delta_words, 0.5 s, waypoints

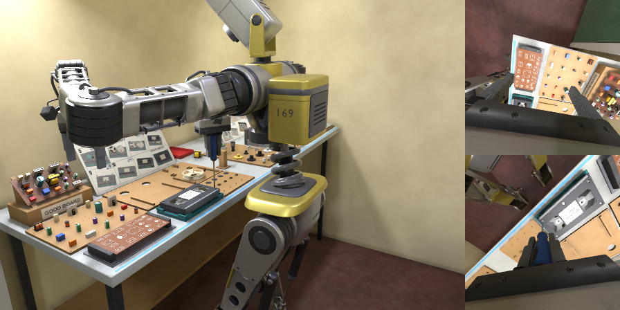R -71 337 1116, -1 100 1, -88 0 -47, 25. L -371 261 826, 0 100 0, -84 0 54, 110. Base. Camera 1304, -1 30 95, 100 2 0

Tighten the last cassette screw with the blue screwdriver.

R left 1 near 2 tipaway 1 ccw 68 tipright 1 close 10 L right 0
